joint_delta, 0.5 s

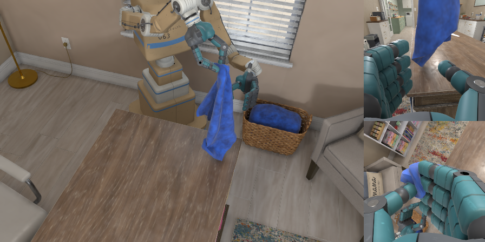R joints 111 24 32 27 -96 126, 807 -134 1284, 62 21 -75, -22 -88 -42, 0, tips 0 -26 177, 43 0 182, 14 0 182, -14 0 182, -43 0 182. L joints 35 18 88 82 -47 38, 737 77 950, 64 -77 0, -77 -64 0, 51, tips 0 40 180, 43 -37 184, 14 -37 184, -14 -37 184, -43 -37 184. Torso joints 367. Camera 1728 -751 2145, -61 31 -73, 45 89 0

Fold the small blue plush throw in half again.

R503512509498473310499t500516494i500493496m500494496r500493496l500493496 L503501507507490503501t500499500i500501500m500501500r500501500l500499500
